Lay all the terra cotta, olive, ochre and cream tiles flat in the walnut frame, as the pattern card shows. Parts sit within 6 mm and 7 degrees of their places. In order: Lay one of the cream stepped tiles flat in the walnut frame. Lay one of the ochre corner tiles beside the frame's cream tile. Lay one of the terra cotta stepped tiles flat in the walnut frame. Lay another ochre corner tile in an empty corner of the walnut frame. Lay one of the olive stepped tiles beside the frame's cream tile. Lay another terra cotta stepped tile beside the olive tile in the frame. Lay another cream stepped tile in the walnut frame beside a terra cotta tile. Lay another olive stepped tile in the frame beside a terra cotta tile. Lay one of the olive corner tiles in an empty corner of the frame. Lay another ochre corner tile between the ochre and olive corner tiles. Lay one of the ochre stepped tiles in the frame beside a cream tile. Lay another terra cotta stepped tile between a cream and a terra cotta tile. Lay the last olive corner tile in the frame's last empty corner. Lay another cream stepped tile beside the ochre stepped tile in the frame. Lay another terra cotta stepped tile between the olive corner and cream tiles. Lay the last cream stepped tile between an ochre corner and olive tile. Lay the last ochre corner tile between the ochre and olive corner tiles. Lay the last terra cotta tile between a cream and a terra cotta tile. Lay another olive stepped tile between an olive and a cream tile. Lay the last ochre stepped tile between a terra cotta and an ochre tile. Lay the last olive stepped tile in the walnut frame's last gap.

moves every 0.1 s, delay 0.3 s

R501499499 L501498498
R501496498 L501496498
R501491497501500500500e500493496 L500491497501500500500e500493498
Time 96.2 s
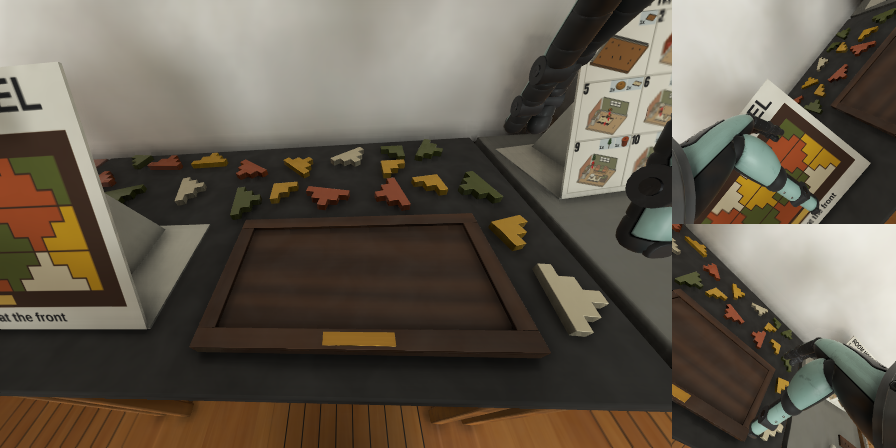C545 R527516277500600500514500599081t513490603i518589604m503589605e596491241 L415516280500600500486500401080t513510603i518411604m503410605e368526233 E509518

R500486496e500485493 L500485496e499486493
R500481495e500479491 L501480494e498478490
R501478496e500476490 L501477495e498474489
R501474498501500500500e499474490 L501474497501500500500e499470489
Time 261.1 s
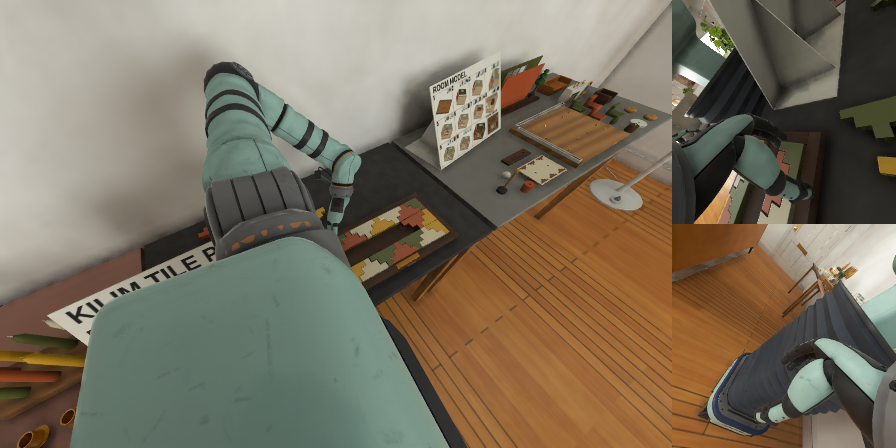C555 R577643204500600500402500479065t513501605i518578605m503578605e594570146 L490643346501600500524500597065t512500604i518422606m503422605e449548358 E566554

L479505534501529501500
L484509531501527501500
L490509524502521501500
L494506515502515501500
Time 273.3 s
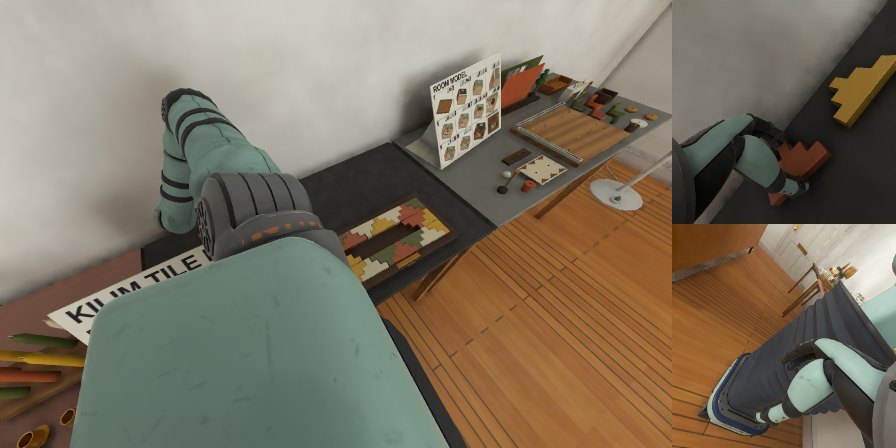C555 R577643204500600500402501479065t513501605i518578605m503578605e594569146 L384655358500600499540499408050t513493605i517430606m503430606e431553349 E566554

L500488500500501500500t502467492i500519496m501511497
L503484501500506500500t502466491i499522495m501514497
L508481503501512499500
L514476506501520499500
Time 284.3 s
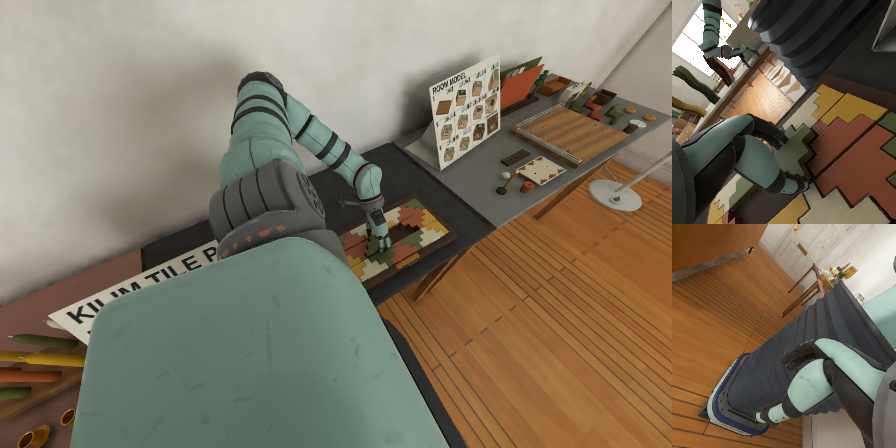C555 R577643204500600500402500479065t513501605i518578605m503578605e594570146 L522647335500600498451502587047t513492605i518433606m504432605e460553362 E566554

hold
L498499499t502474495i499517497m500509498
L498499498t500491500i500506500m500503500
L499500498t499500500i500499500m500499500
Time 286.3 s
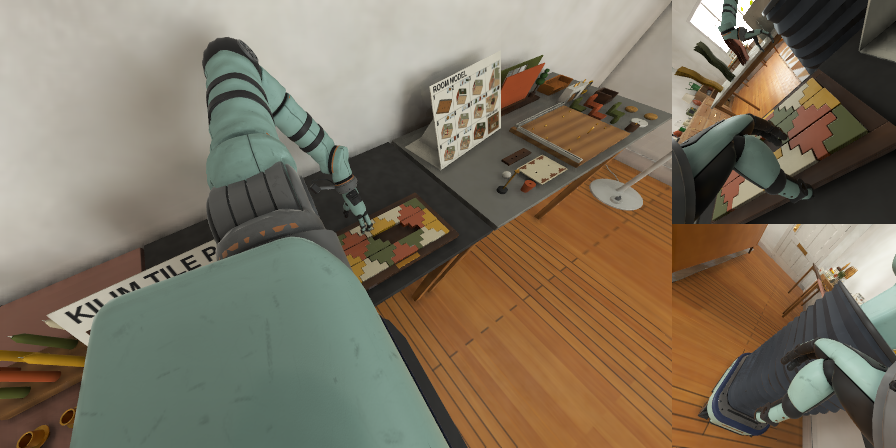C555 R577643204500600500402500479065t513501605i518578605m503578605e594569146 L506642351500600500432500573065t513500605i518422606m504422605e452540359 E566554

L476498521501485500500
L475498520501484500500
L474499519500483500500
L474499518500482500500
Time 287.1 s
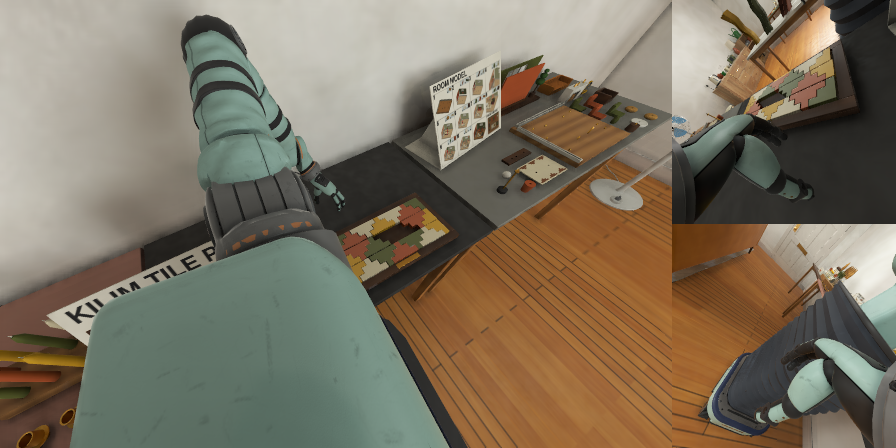C555 R577643204500600500402500479065t513501605i518578605m503578605e594569146 L484643370500600499406500533065t513500605i518422606m504422605e449532356 E566554

L470498510501477500500
L469498508501477500500
L468498506500476500500
L468498504500475500500
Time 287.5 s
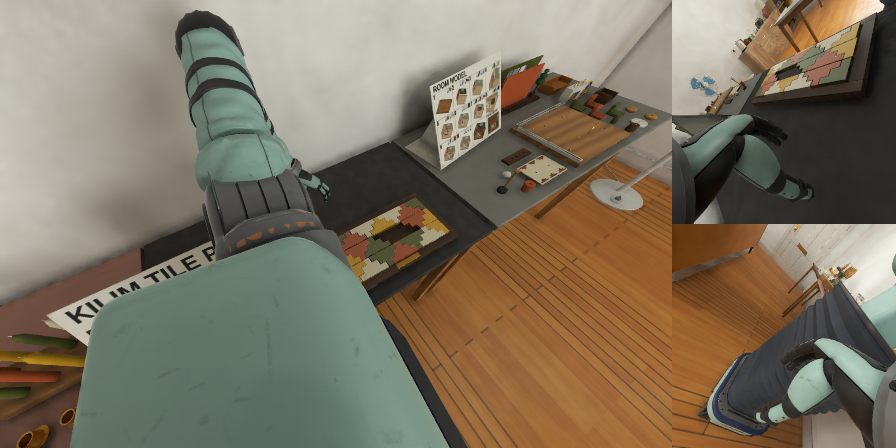C555 R577643204500600500402500479065t513501605i518578605m503578605e594569146 L472643376500600499400500501065t513500605i518422606m504422605e449531355 E566554

L468498502501474501500
L468498501501474501500
L468498500501473500500
L468499498500471500500
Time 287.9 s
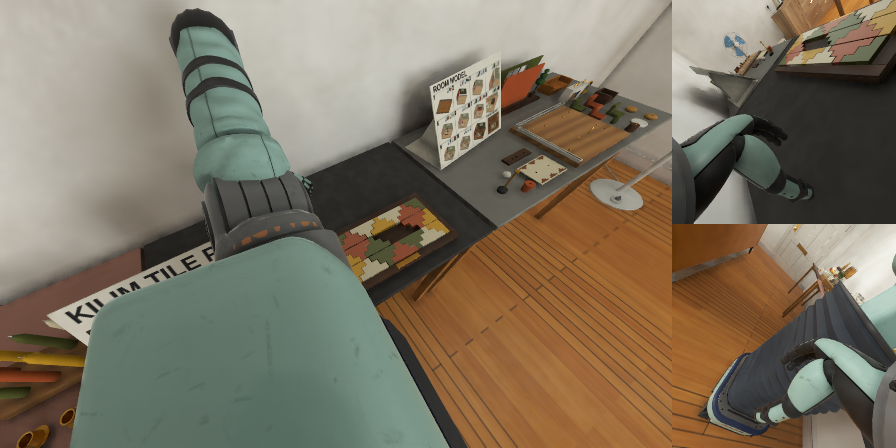C555 R577643204500600500402500479065t513501605i518578605m503578605e594569146 L458643379500600499407500464065t513500605i518422606m504422605e448530355 E566554

L468499497500470500500
L468498496501470500500
L468498495501469500500
L468499494500468500500
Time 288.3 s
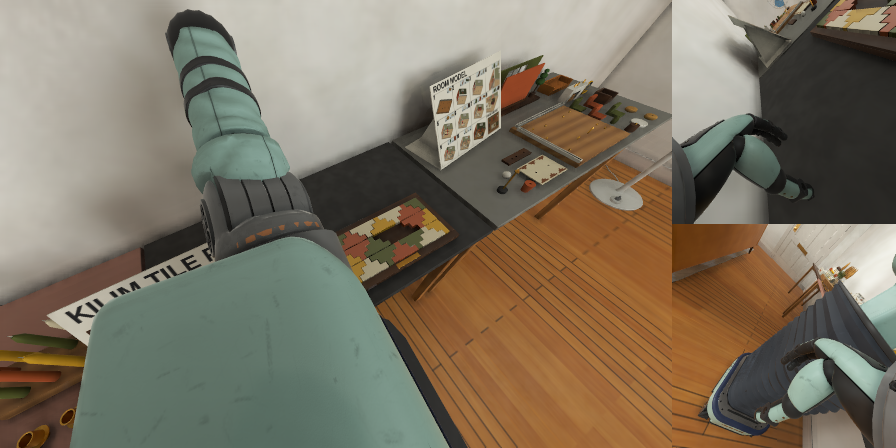C555 R577643204500600500402500479065t513501605i518578605m503578605e594569146 L444643379500600499430500428065t513500605i518422606m504422605e446530354 E566554

L469499495500467500500
L469499494500467501500
L469501494500466501500
L470504494500465500500
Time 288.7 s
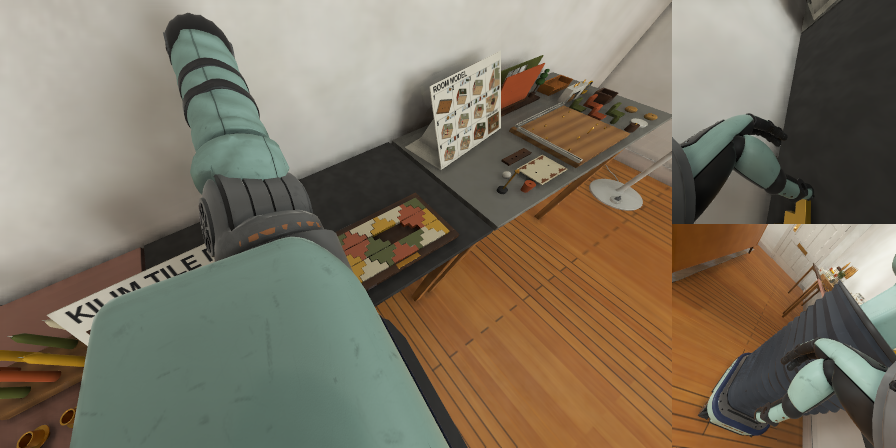C555 R577643204500600500402500479065t513501605i518578605m503578605e594569146 L430643377501600500472500404065t513500605i518422606m504422605e445531354 E566554

L473506494501467500500
L476507495500470501500
L483507496500477501500
L490504497500484500500
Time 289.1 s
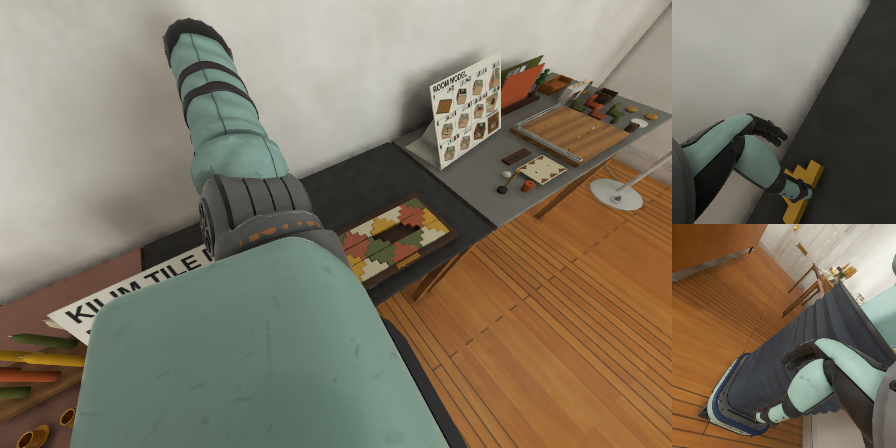C555 R577643204500600500402500479065t513501605i518578605m503578605e594569146 L416644375501600500523500403065t513500605i518422606m504422605e444532354 E566554

L495501498500492500500
hold
hold
L500498500500500500500
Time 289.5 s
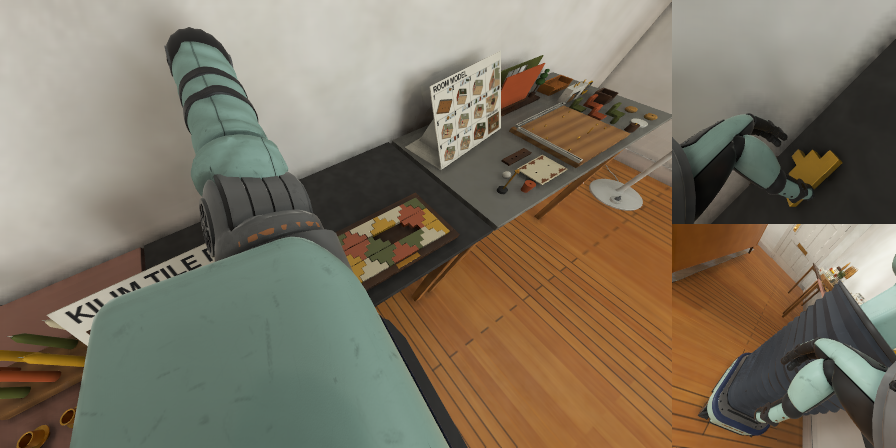C555 R577643204500600500402500479065t513501605i518578605m503578605e594569146 L409647373501600500552500415065t513500605i518422606m504422605e443535354 E566554

hold
L500504499
L500513499
L500516499
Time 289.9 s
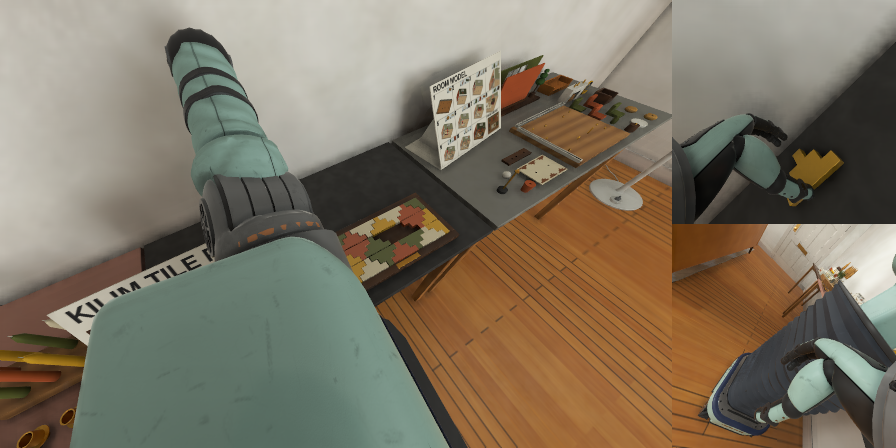C555 R577643204500600500402500479065t513501605i518578605m503578605e594569146 L409647374500600500553500415065t513500605i518422606m504422605e443535354 E566554

L500514499
L500509499t500496500i500504500m500505500
L500504499t500490500i500509500m500511500
L500501499t500489500i500510500m500512500
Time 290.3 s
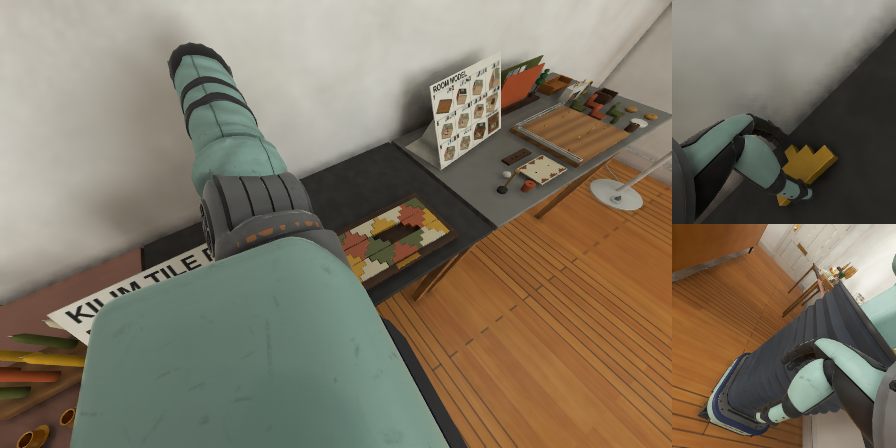C555 R577643204500600500402500479065t513501605i518578605m503578605e594569146 L409653373500600500552500415065t513500605i518422606m504422605e441539354 E566554

L500500499t500490500i500510500m500512500
Lt500503500i500510500m500503500
L500498499t500495499i499502499m500502499
L500495499t501480498i499508499m500505498
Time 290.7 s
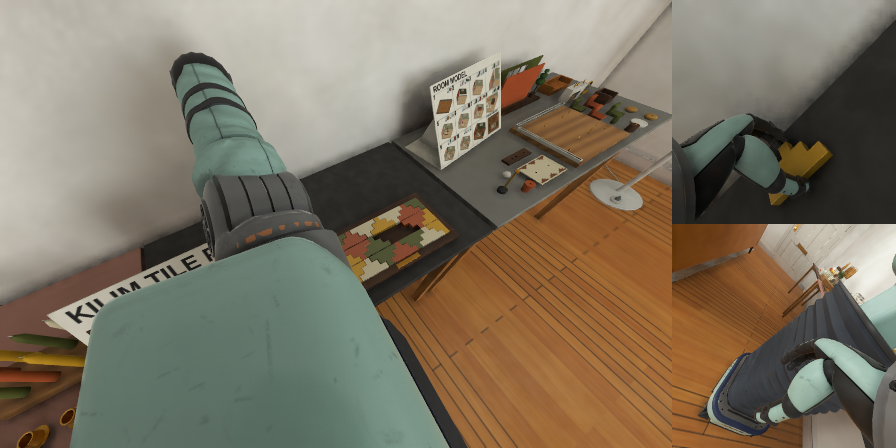C555 R577643204500600500402500479065t513501605i518578605m503578605e594569146 L409655374500600500552500415050t513493605i518430606m504431606e440542354 E566554

L500490499t502465493i499513497m500508497
L501486500500503500500t502466493i500518497m500511498
L504484501500509500500t502466492i500521496m500514497
L509480504500516500500i500522495m500515497
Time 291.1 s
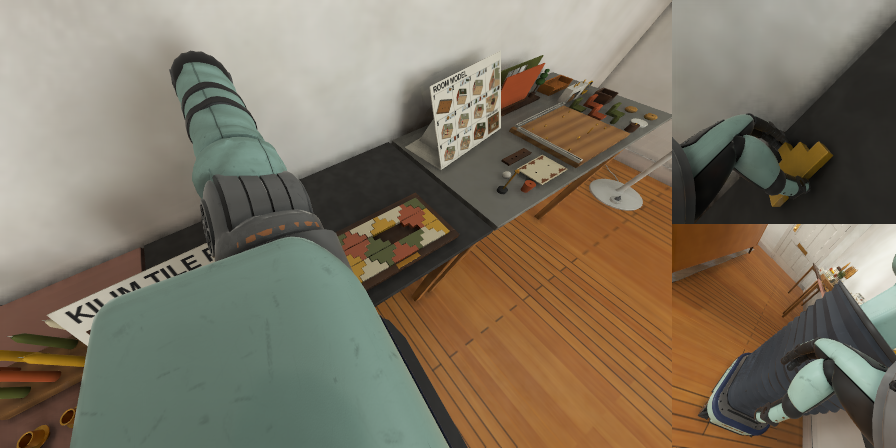C555 R577643204500600500402500479065t513501605i518578605m503578605e594569146 L409654373500600500552500415048t513493605i518432605m504432605e440542354 E566554

L515473506500523500500
L524476510500529500500
L535487515500534500500
L542496518500536499500
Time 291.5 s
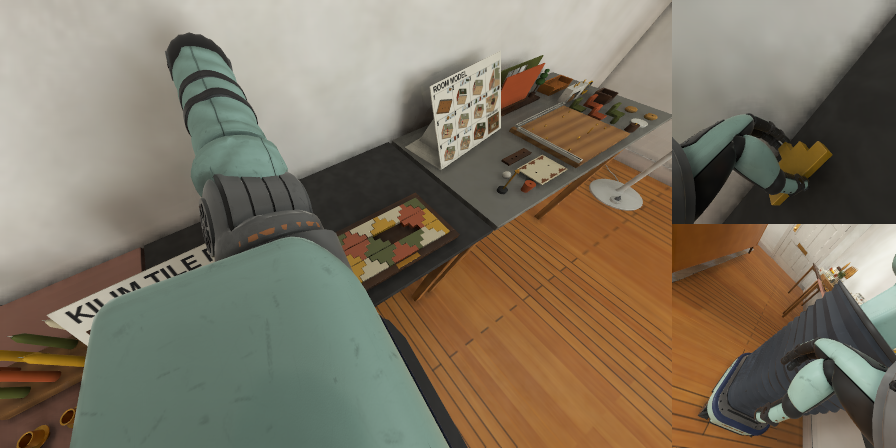C555 R577643204500600500402500479065t513501605i518578605m503578605e594569146 L412647375500600500536500407047t513492605i518432605m503432605e442536354 E566554

L545498518500535499500
L547499516500534499500
L547498514500534500500
L547498512500534500500
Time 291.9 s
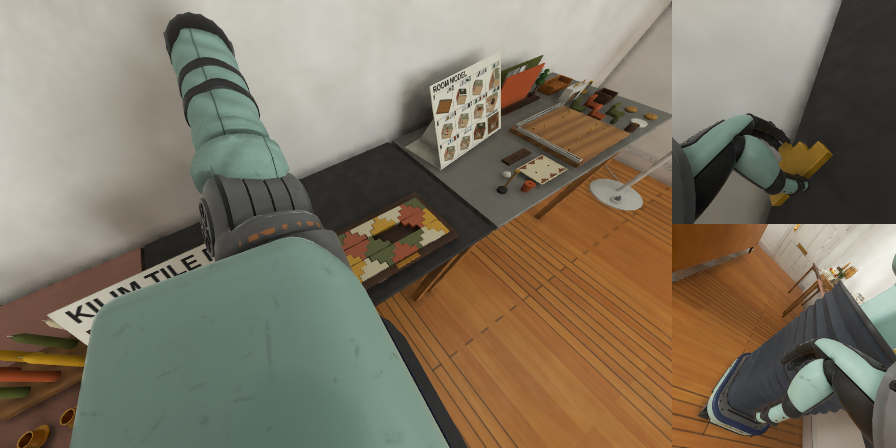C555 R577643204500600500402500479065t513501605i518578605m503578605e594569146 L428643382500600500487500401047t513492605i518433605m503432605e445531354 E566554

L548498510500533499500
L549498508500532499500
L549497505500532500500
L548497501500531500500
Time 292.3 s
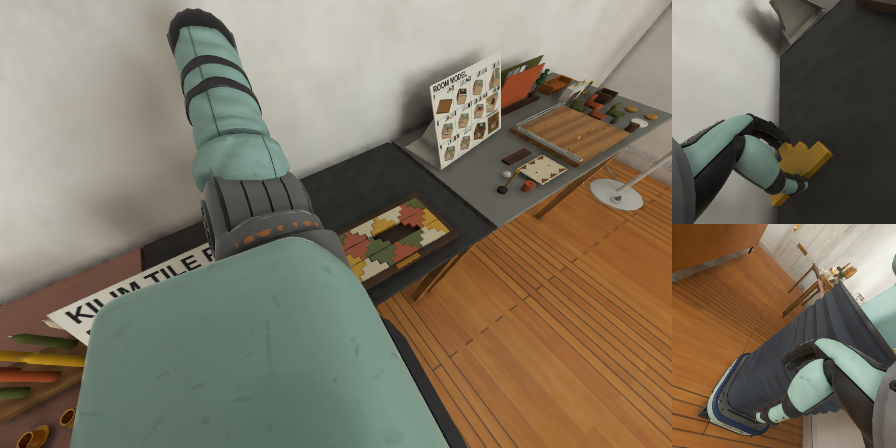C555 R577643204500600500402500479065t513501605i518578605m503578605e594569146 L448643388499600500440500420047t513492605i518433605m503432605e447530354 E566554

L548498498500530499500
L548498494500530499500
L548498490500529500500
L547497486500528500500
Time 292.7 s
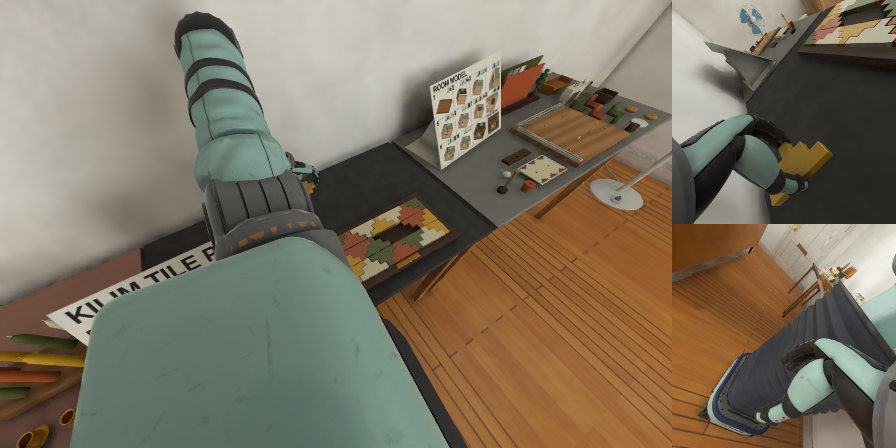C555 R577643204500600500402500479065t513501605i518578605m503578605e594569146 L470643390500600500410500456047t513492605i518433605m503432605e448531355 E566554

L545497481500528500500
L543497477499527500500
L541498474499526500500
L539498470500526499500
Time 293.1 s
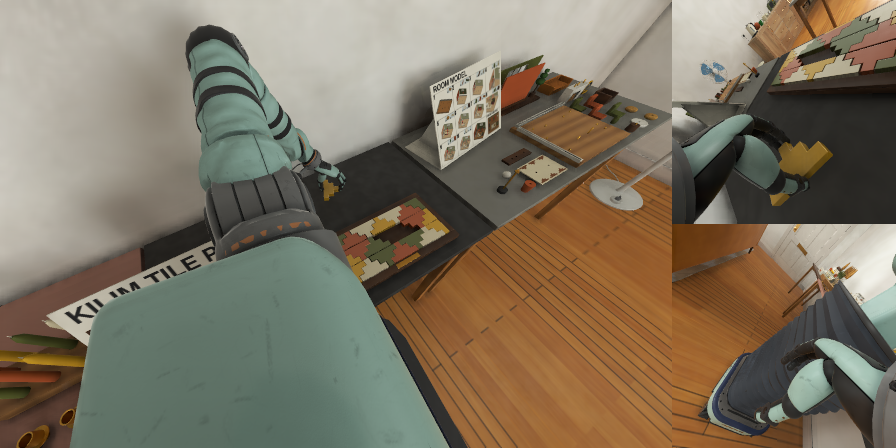C555 R577643204500600500402500479065t513501605i518578605m503578605e594569146 L490643386499600500400499499047t513492605i518433605m503432605e449535357 E566554

L537498468500525499500
L534498465500525500500
L532498463500524500500
L530498462500523500500
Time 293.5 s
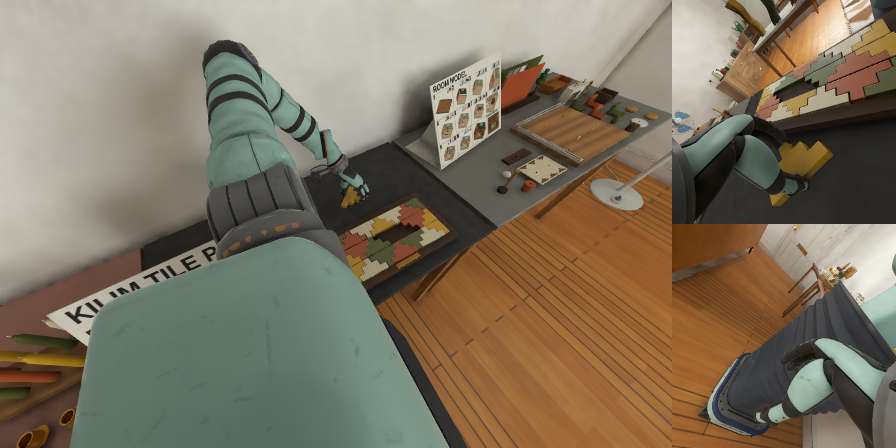C555 R577643204500600500402500479065t513501605i518578605m503578605e594569146 L508643374500600500407500538047t513492605i519433605m503432605e452540359 E566554

L528498461500523500500
L526499461500521500500
L522501463500519500500e523513505
L517502470500515500500
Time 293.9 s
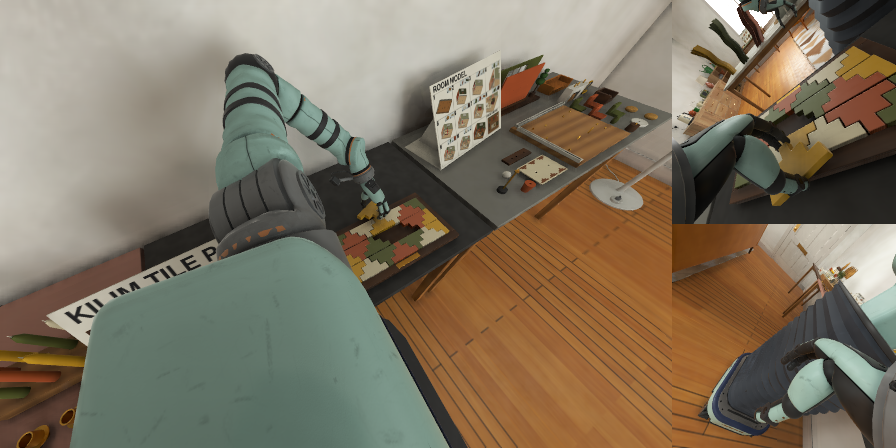C555 R577643204500600500402500479065t513501605i518578605m503578605e594569146 L523643358500600500427500568047t513492605i519433605m503432605e458546361 E566554

L512501478500511500500t503465491i498520496
L506500486500506500500
hold
L499499498
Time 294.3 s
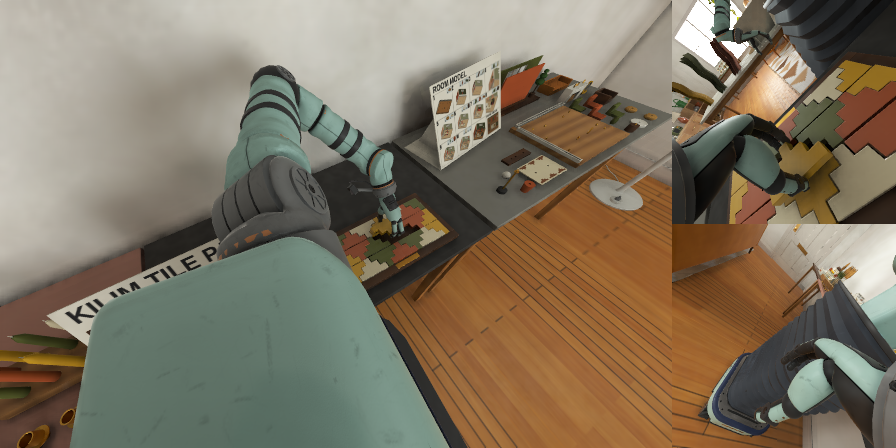C555 R577643204500600500402500479065t513501605i518578605m503578605e594570146 L532644344500600500447500585047t513492605i519433605m503432605e466552363 E566554

L499499499499500500500
hold
hold
L499502498501503499500
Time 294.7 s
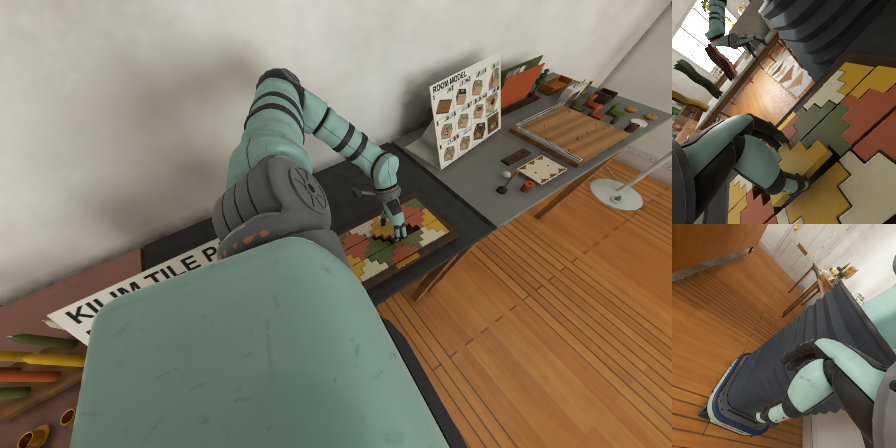C555 R577643204500600500402500479065t513501605i518578605m503578605e594570146 L533645342500600500450500587046t513492605i517432605m503432605e469553364 E566554

L499506498502505498500
L499507498
L499505499
L499502500t501466491
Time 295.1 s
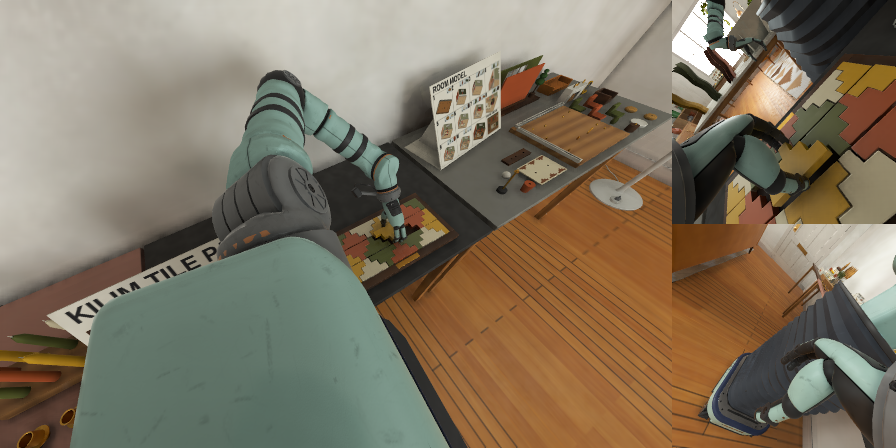C555 R577643204500600500402500479065t513501605i518578605m503578605e594570146 L533646342501600500453500588046t513492605i517432605m503432605e469554364 E566554

L498500500t500474495i500516498m501510498
L498500499t500491500i500505500m500504500
Lt500501500i500499500m500499500
L499499499i500499500m500499500
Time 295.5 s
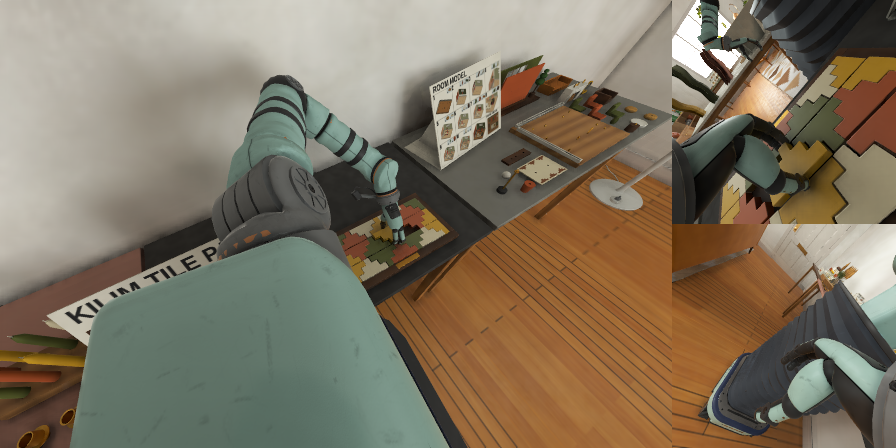C555 R577643204500600500402500479065t513501605i518578605m503578605e594570146 L533648342502600501454500589047t513492605i517432605m503432605e469556364 E566554

L499497499t500501500i500498500m500498500
L500492499t500501500i500497500m500497500
L499486500t500505500i500494500m500494500
L492486502t500507500i500490500m500491500
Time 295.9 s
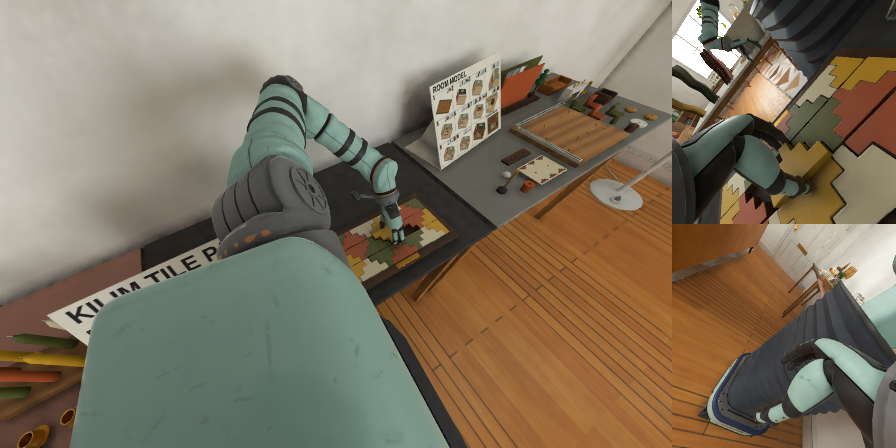C555 R577643204500600500402500479065t513501605i518578605m503578605e594570146 L532648342502600501454500589051t513495605i517431605m503431606e469556364 E566554

L482489505500499500500t500505500i500493500
L469493510499498501500m501496500
L458496514499497501500t500499500i501500500
L449498517499496501500
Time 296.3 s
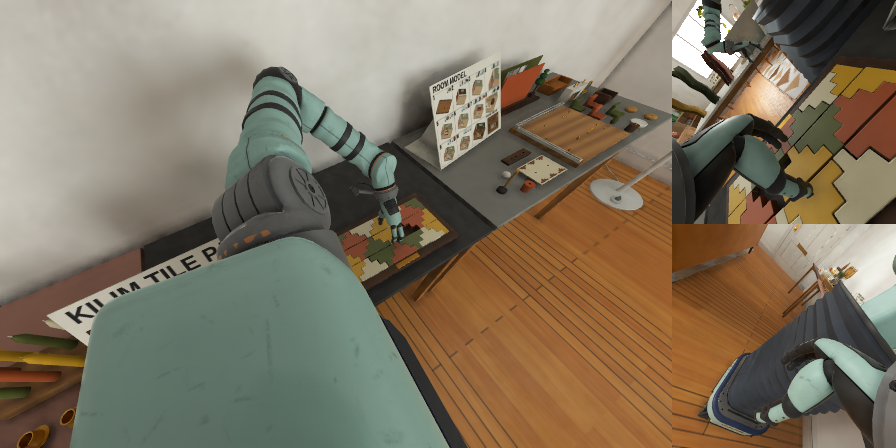C555 R577643204500600500402500479065t513501605i518578605m503578605e594570146 L530644343502600501454500589063t513500605i517423606m503424606e467552364 E566554

L444499518499496501500
L442499517500496501500
L441499514500496501500
L440498511500497500500
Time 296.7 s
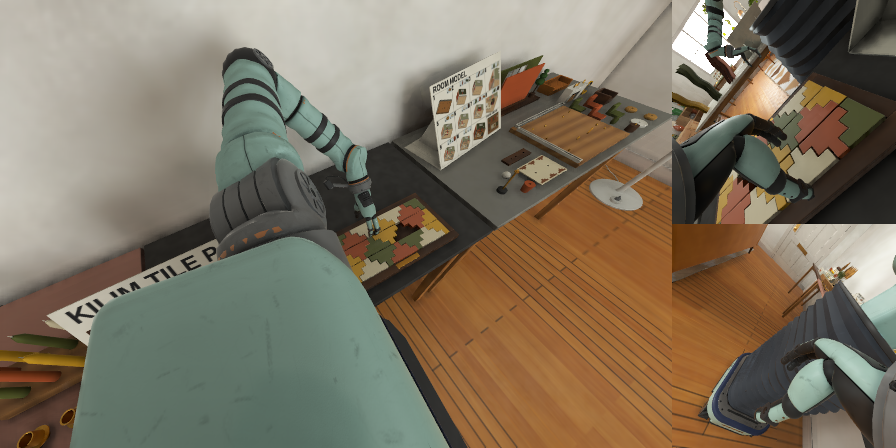C555 R577643204500600500402500479065t513501605i518578605m503578605e594570146 L511643349500600500449500586065t513500605i518422605m504422606e458544361 E566554

L440498509500497500500
L439499506500496500500
L439499502500496500500
L439499497500496501500
